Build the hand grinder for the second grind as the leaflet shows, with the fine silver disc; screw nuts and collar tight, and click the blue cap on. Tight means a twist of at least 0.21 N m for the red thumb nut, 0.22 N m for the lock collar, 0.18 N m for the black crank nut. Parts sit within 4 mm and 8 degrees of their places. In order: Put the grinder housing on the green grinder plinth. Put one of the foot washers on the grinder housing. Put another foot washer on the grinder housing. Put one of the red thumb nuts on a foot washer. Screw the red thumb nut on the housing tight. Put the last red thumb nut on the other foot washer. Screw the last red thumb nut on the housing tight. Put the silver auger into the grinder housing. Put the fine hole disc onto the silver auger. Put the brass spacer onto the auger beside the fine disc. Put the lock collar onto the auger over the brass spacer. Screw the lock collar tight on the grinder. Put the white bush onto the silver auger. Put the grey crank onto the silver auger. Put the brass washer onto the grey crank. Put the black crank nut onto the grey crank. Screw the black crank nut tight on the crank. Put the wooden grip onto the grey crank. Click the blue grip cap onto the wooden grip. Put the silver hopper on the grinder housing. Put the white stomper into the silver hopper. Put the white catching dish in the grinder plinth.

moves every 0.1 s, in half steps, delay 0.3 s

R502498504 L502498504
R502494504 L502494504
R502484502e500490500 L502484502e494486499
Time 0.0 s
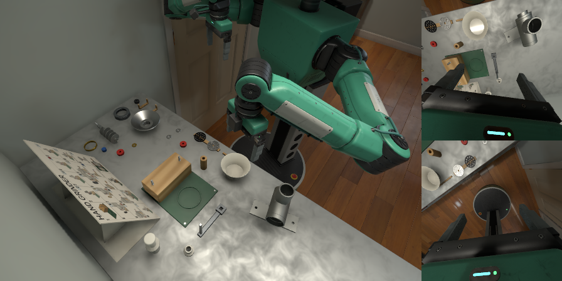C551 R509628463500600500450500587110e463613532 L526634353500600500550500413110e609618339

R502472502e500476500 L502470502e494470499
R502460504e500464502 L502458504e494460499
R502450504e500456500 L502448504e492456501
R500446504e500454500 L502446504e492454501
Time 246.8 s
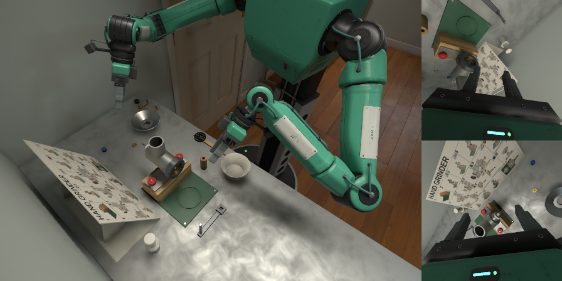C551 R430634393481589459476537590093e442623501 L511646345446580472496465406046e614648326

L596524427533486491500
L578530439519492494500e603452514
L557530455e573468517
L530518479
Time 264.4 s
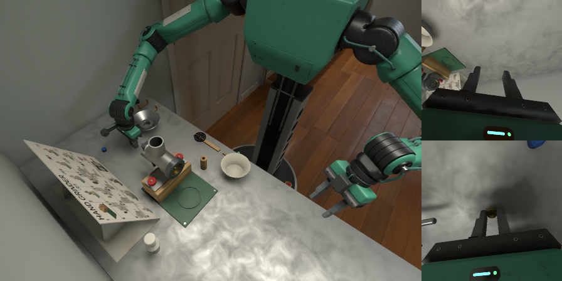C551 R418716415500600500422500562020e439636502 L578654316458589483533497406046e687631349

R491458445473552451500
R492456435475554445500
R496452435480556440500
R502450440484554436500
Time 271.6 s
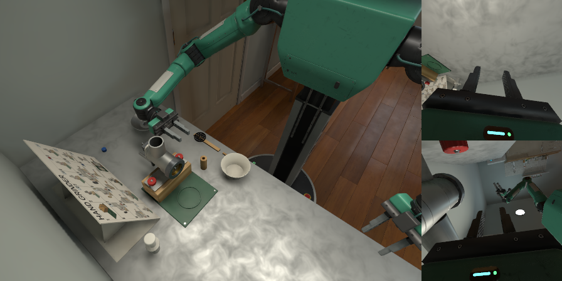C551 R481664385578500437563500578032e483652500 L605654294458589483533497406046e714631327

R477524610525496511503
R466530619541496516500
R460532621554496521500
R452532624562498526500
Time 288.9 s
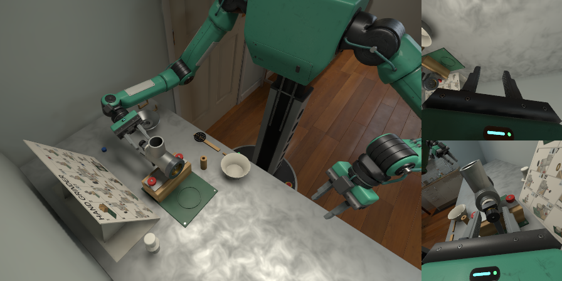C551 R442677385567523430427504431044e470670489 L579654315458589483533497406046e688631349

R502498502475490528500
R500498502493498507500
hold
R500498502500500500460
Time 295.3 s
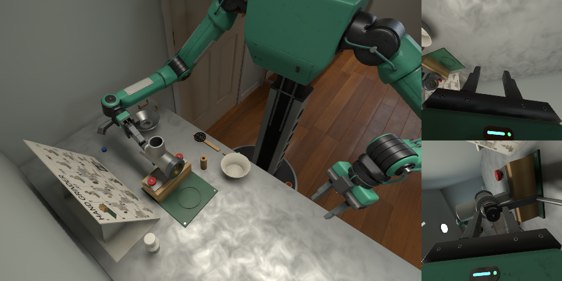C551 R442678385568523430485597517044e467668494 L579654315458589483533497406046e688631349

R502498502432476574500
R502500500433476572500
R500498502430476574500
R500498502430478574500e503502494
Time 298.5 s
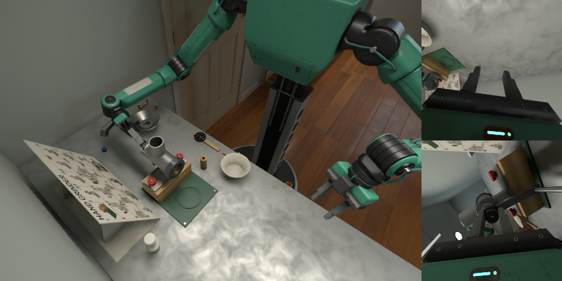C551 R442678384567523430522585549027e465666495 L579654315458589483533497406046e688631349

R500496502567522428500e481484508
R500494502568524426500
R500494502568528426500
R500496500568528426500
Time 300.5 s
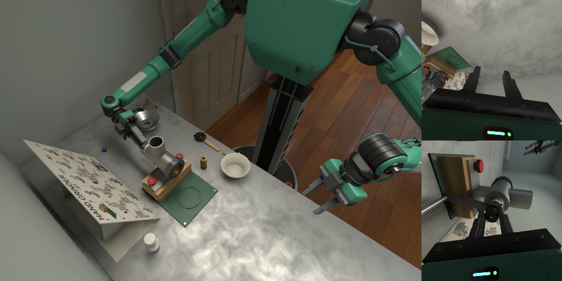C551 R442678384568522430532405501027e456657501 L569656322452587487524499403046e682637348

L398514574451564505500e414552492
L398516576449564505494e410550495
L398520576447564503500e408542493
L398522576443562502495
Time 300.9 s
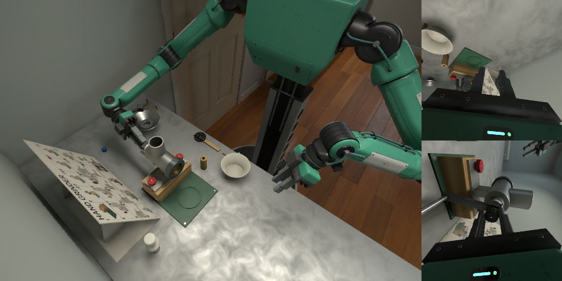C551 R442678384568522430532405501027e456657501 L546660338443581486482471406028e664649345

L396522574440562500500
L396522574436560498495
L396522574432560495500
L401522571430558495496
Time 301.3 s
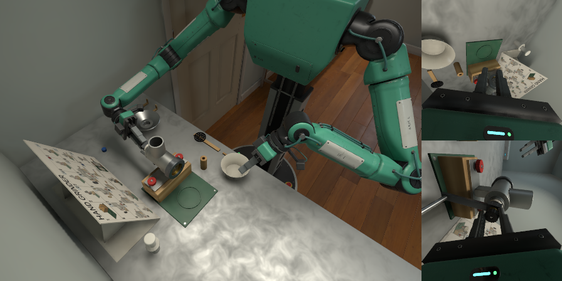C551 R442678384568522430532405501027e456657501 L524665353435574482445439443017e644656343

L405522565426556495500
R502496502 L412524560424552493494
L414528558422550492500
L414532556421548490500
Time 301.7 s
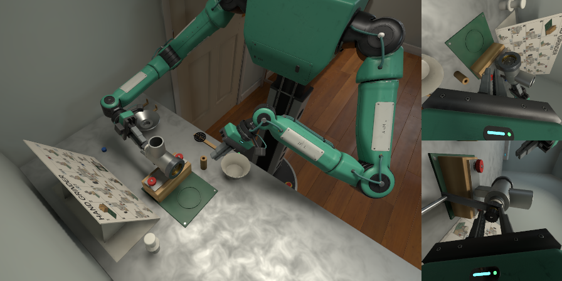C551 R442678384568522430532405501027e456657501 L501669368429566475431428508006e620658341

L414536554419544488500
L415538552423538488500
L411544552433530487500
L409550547449518487500
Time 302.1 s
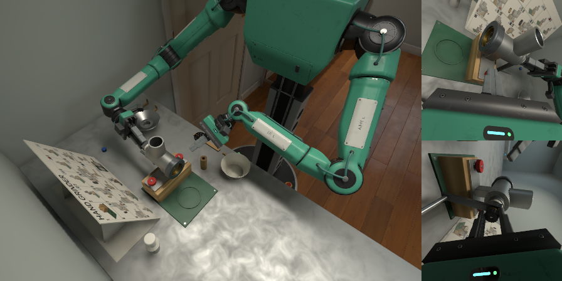C551 R442678384568522430532405501027e456657501 L482676381423554466440457567000e597654342

L414556538467504487500
L425556523481494488500
L445544503491492491500
L465528489496494496500
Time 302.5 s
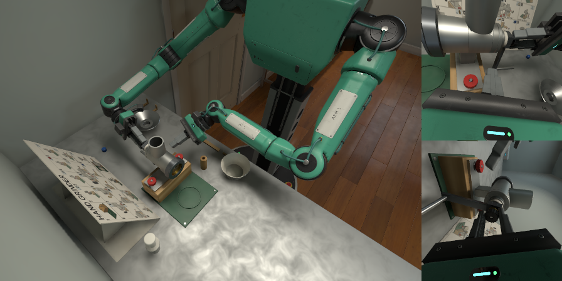C551 R442678384568522430532405501027e456657501 L461687391422546457449494586000e574651354

L478520482
L482516482
L483512484
L483510488
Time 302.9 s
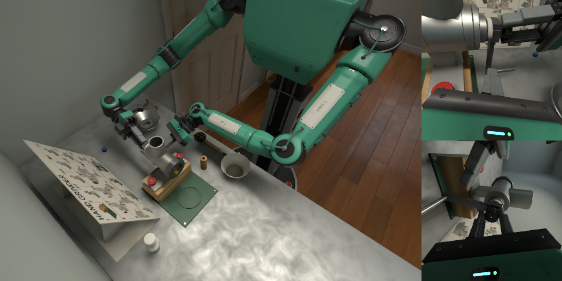C551 R442678384568522430532405501027e456657501 L452694390426547452446501584000e566651362

L491506493
hold
hold
hold
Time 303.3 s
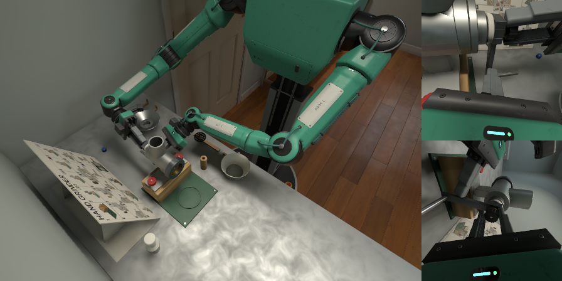C551 R442678384568522430532405501027e456657501 L448697387426547452445500584000e564651364

hold
L504498498
L504498496
hold
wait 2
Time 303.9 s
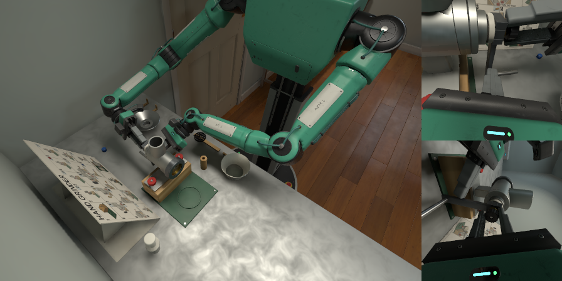C551 R442678384568522430532405501027e456657501 L448697387426547452445500584000e565651363

R502496502500500500517
hold
hold
hold
R504500500486496517500
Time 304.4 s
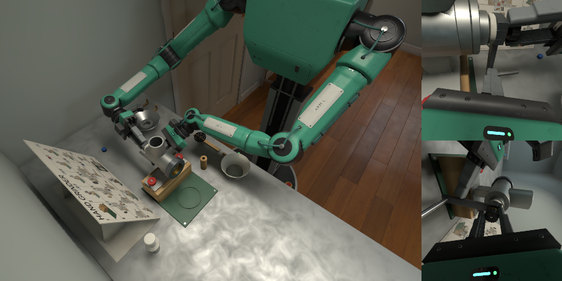C551 R442678384568522430532405501041e456657501 L448697387426547452445500584000e565651363

R504500500457486546500
R504498500437480566500
R504498500433478572500
R504496500430476574500
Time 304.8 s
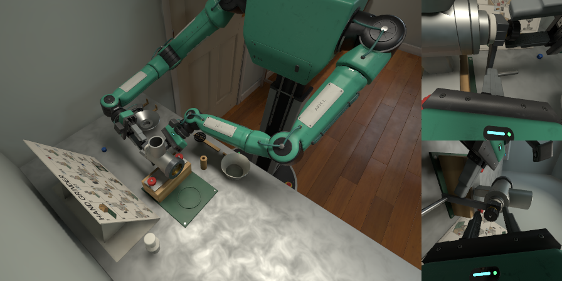C551 R442678385567522430541409510044e457658501 L448697387426547452445500584000e565651363

R504496500430476574500
R502498500430476574500e509510487
R504498500433476572500
R502498500432478574500
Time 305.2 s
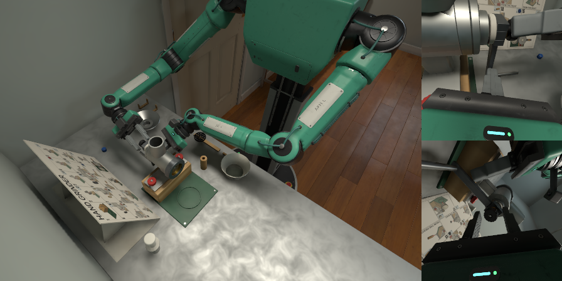C551 R442678385567522430572458556044e460662499 L448697387426547452445500584000e565651363

R502498500430478574500
R502498500430476574500
R502498500433476572500
R504498498433476572500
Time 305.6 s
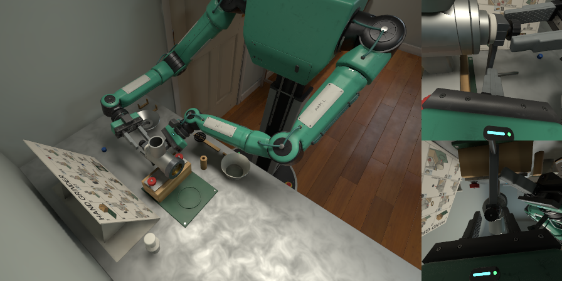C551 R442678385567523429564531571044e463665497 L448697387426547452445500584000e565651363

R504496500431476572500
R504498500430476574500
R504498500430478574500
R504498500430478574500
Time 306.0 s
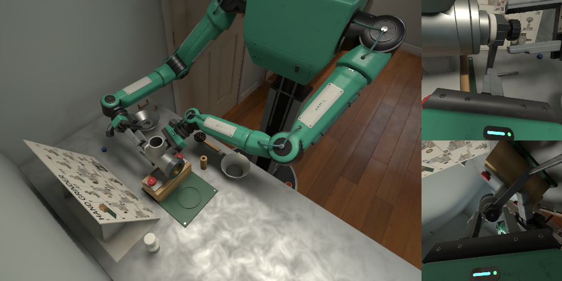C551 R442678385568523430520586547044e466667494 L448697387426547452445500584000e565651363

R504498500433476572500
R502498500432476574500
R502496500430478574500
R504498500431478572500
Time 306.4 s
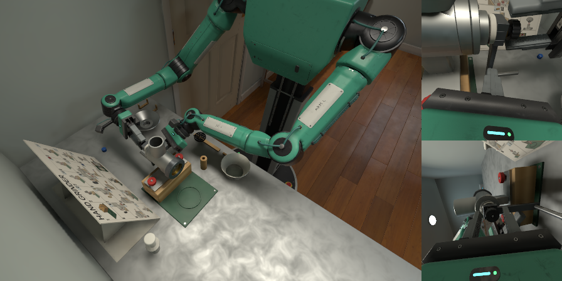C551 R442678385567522430465593496044e468669492 L448697387426547452445500584000e565651363

R504498500432476574500e501500490
R504498500432476574500
R504498500430478574500
R504498500431478572500
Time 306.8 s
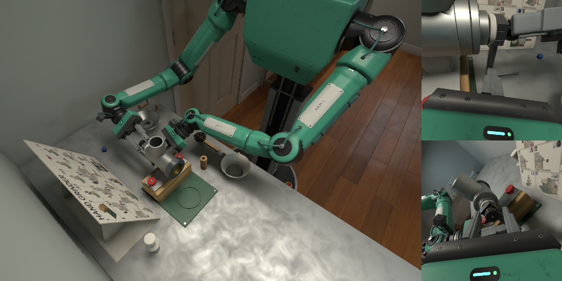C551 R442678385567522430430548448044e470670490 L448697387426547452445500584000e565651363

R504496500433478572500
R502496500448482557500
R502498500473490530500
R502498500493498507500
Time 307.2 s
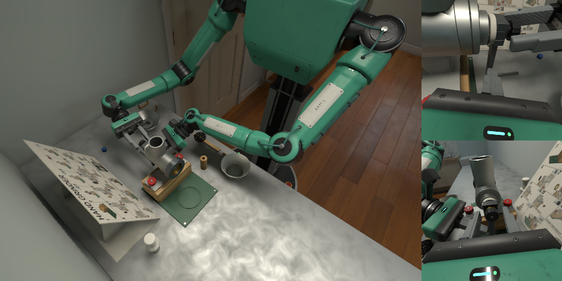C551 R442678385567522429434476429044e472671489 L448697387426547452445500584000e565651363

hold
R504498500500500500460
R504496500500500500460
R504496500500500500460
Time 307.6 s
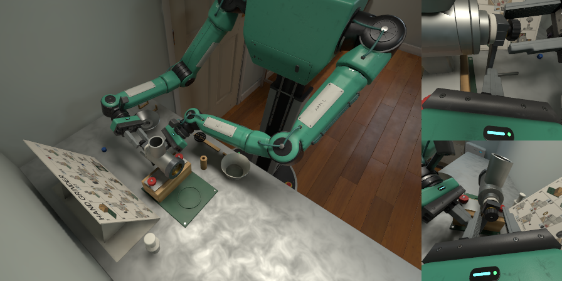C551 R442678385567523430445451432044e472671488 L448697387426547452445500584000e565651363

R502498500500500500474
hold
hold
R502496500516506483500
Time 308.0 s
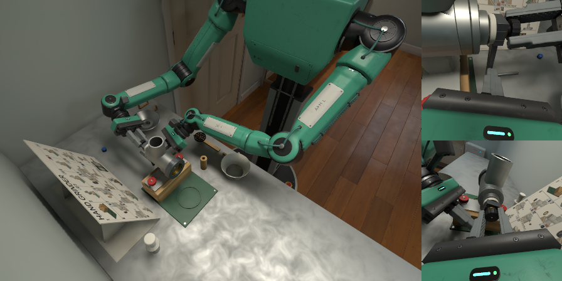C551 R442678385567522430445451432026e472671488 L448697387426547452445500584000e565651363

R502496500543514456500
R502496500561522436500
R502496500567526428500
R502498498570528426500
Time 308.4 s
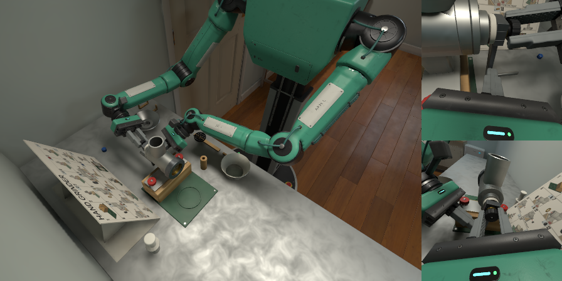C551 R442678385568523431437471428026e471671488 L448697387426547452445500584000e565651363

R502498498569528428500
R502498498569526428500e489492511
R502498500569526428500
R502496500569526428500
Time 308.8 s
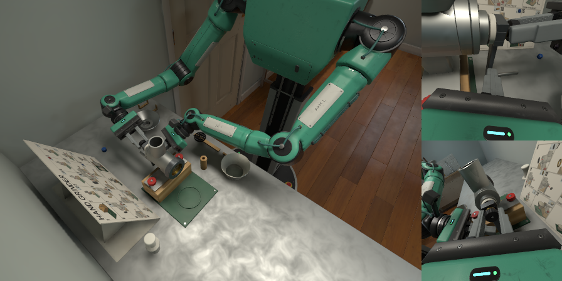C551 R442678385568522430429543444027e470670490 L448697387426547452445500584000e565651363

R502496500569524428500
R502496500569524428500
R502496500569524428500
R502496502569524428500
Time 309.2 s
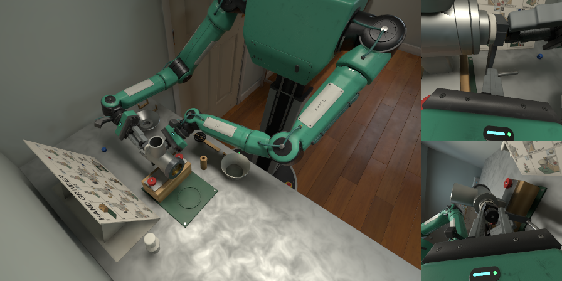C551 R442678385568522430455588485027e468669492 L448697387426547452445500584000e565651363

R502494502568524426500
R502494502568524426500
R502496500568524426500
R504496500567524428500
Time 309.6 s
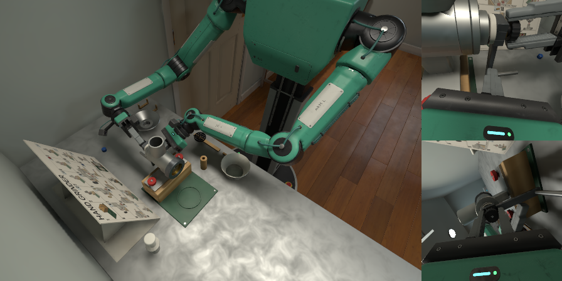C551 R442678385568523430515589544027e466667494 L448697387426547452445500584000e565651363

R504496500567524428500
R502494500567524428500e481484508
R502494498568526426500
R500494498570528426500
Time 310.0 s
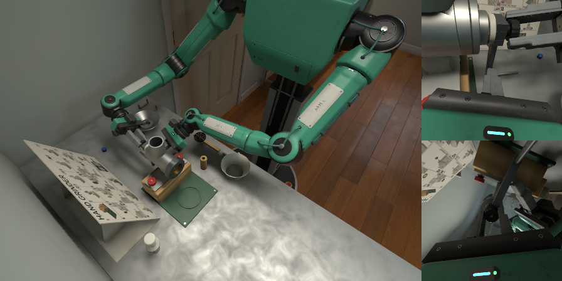C551 R442678385568523431560536571026e463665496 L448697387426547452445500584000e565651363

R500496498570528426500
R500498498569528428500
R500498498569528428500
R502496500569528428500
